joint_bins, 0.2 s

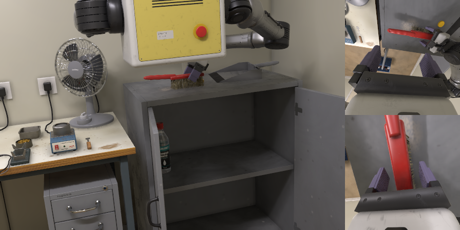R joints 53 53 -67 100 94 -64 -53, 501 -214 946, 0 56 -83, 100 0 0, 72. L joints 83 0 -62 78 77 -115 74, 526 -71 1191, 0 0 -100, 0 -100 0, 94. Torso joints 404. Base. Camera -1293 366 1298, 93 -25 -27, -28 -96 -7

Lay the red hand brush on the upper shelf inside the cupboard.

128 128 128 127 129 128 127 87 128 128 128 128 128 128 128 255 128 128 128 128
